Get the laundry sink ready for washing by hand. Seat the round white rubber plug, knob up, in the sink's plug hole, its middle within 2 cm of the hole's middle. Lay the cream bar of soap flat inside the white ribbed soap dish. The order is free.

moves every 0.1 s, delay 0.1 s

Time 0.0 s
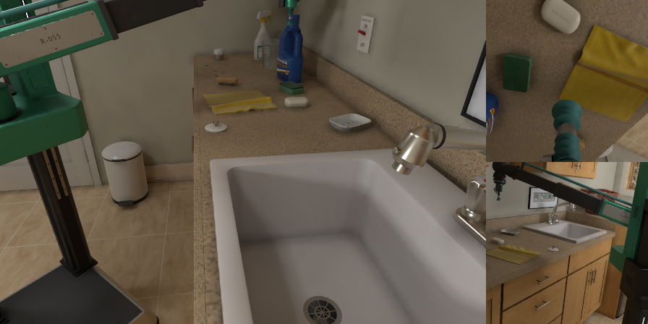C529 R539530555500600500439500421040e518488543

hold
R501506499
R502515499
R505527498
R507537497
R507545497
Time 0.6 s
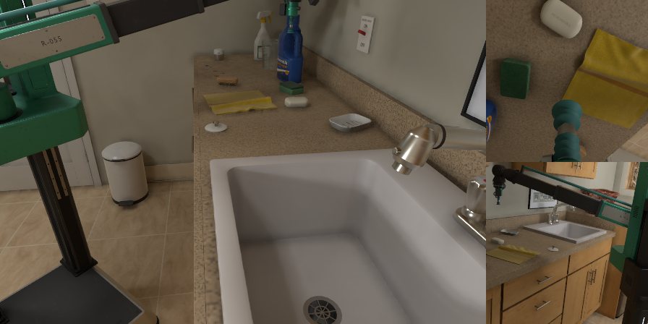C529 R540539554500600500439500421040e519494543

R508549497
R508551497
R509552496
R508547497
R506540497
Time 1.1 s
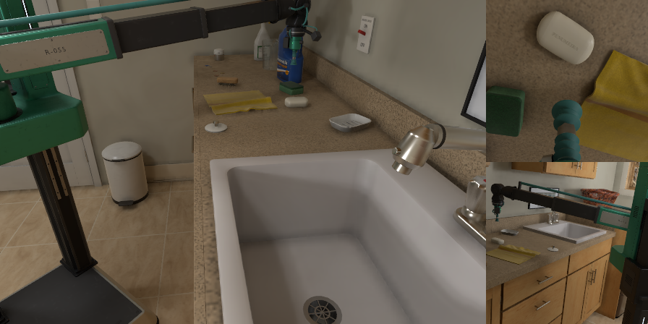C529 R545566552500600500439500421040e523518541

R505530498
R504520498
R502512499
hold
hold
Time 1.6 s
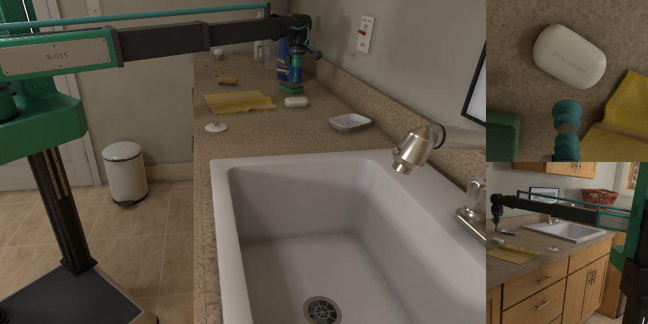C529 R547578552500600500439500421040e525531540

hold
hold
R501508496500500500460
R503516493
R505524491
R505528491
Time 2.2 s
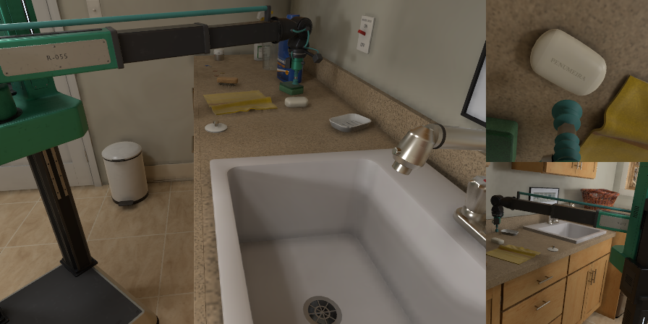C529 R547582550500600500439500421040e525534539

R503524494
R501520497
R500512499
R500506500
R500502500
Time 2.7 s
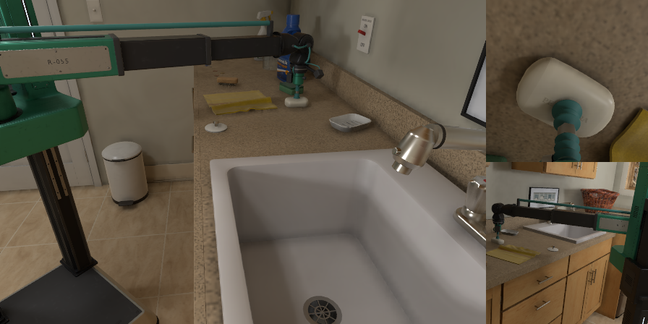C529 R549593548500600500439500421000e527545536

hold
hold
R501491499
R502481497
R507472489500498500500
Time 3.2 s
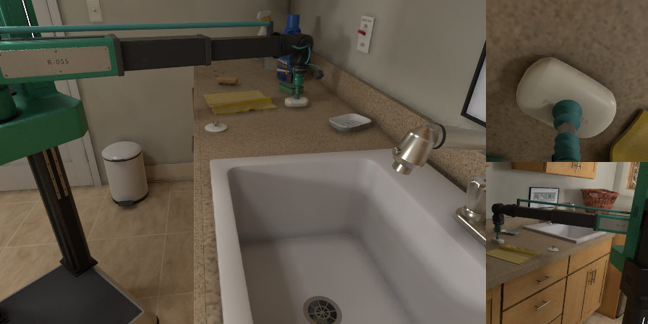C529 R549592548500600500439500421000e527544536

R514468479500496500500
R522478469500493500500
R528487460500492500500
R531495457500491500500
R531498456500491500500
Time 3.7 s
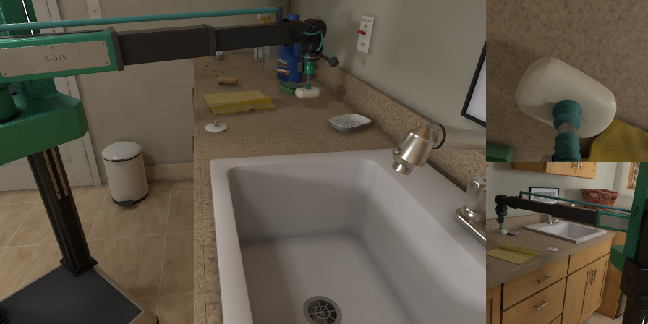C529 R558580535500600500446500416000e535533525

R531500457500492500500
R530500457500492500500
R530500457499491500500
R530501457499491500500
R528502461500491500500
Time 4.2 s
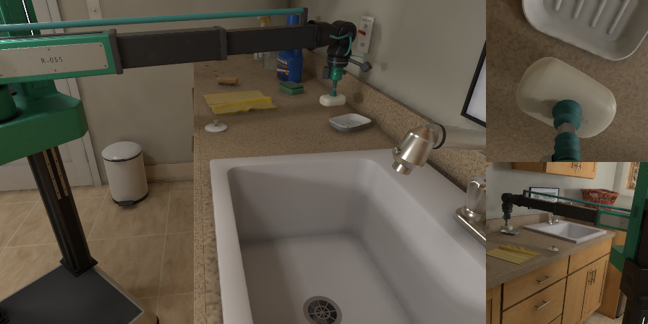C529 R574580511500600500461500408000e551533504

R522504469500492500500
R513507481500493499500
R507508489500495499500
R503505496500497500500
hold
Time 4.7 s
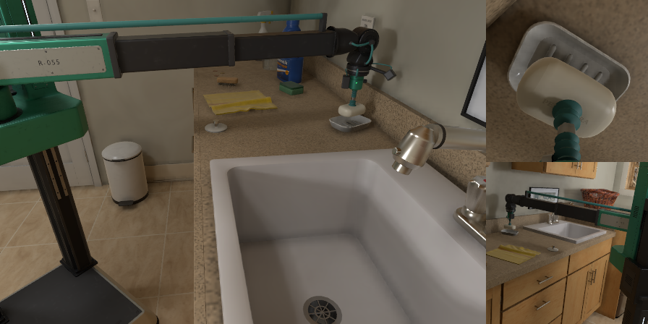C529 R585583497500600500474500403000e560535491

hold
hold
hold
R499507500
R499514500
R499517500
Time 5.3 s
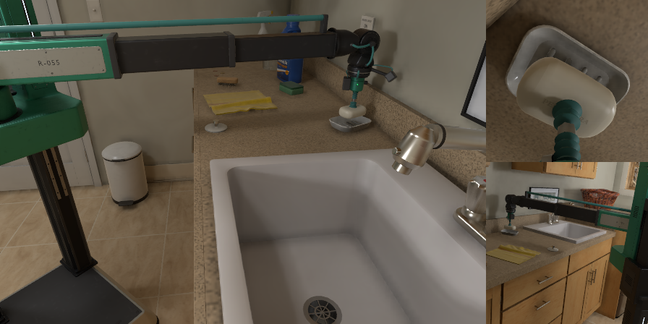C529 R585586497500600500475500403000e560538491

R499515500
R499510500
R500505500
R500502500500501500500
hold
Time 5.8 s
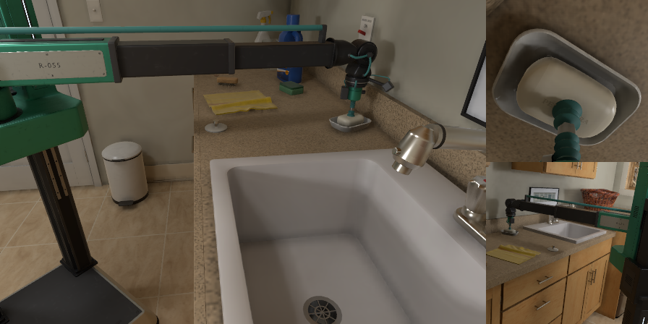C529 R584591497500600500475500403000e560543491

hold
R500501500500500500530
hold
hold
hold
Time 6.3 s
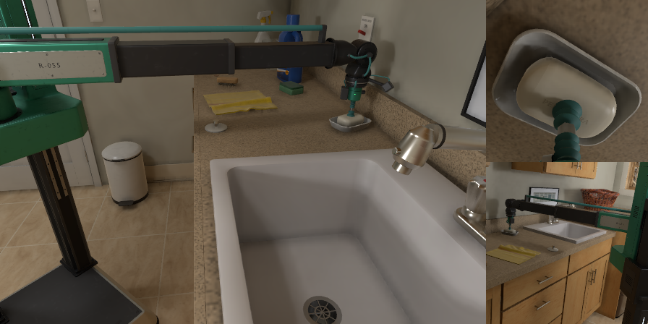C529 R584591497500600500474500403040e560543491

hold
hold
hold
R500495500
R499488500
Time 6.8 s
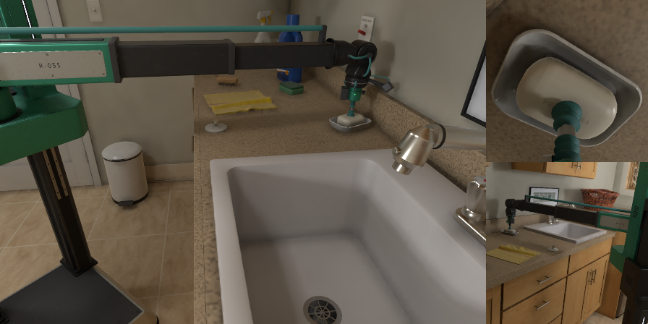C529 R584591497500600500474500403040e560542491

R494480500
R485474500499501501500
R470478500
R456484500499501501500
R449491500499502501500
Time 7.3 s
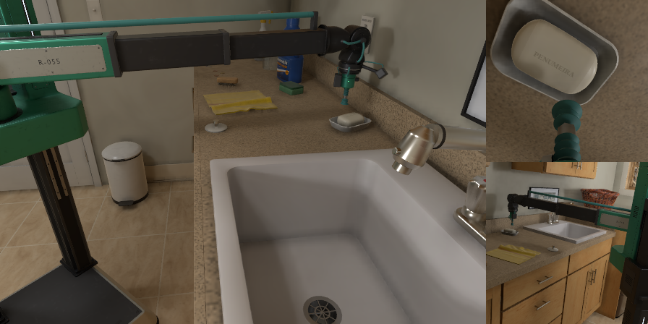C529 R572580497499600499473499404040e548533492

R448497501499502501500
R448500501499502502500
R446500501
R448499501499502501500
R447500501498502501500
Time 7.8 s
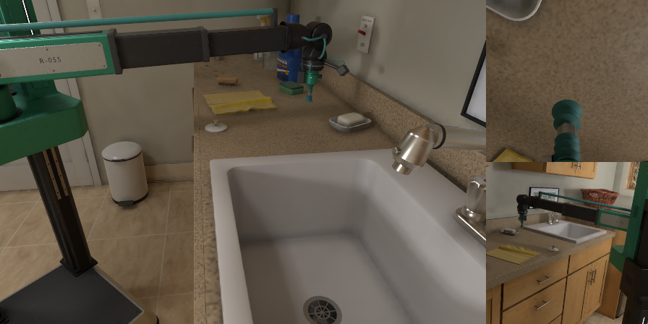C529 R547579498497600498470497405040e527532492

R447500501
R446500501499501502500
R446500501499502502500
R449500501499502502500
R448500501499502501500
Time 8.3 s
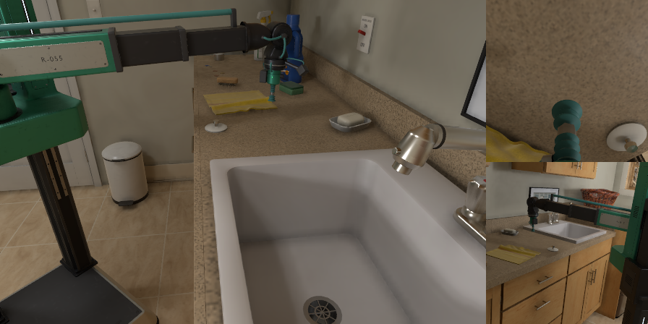C529 R518579498495600495467494406040e500532493

R447499501499502501500
R447500501499502502500
R448502502
R455505501499501501500
R463507500499502501500
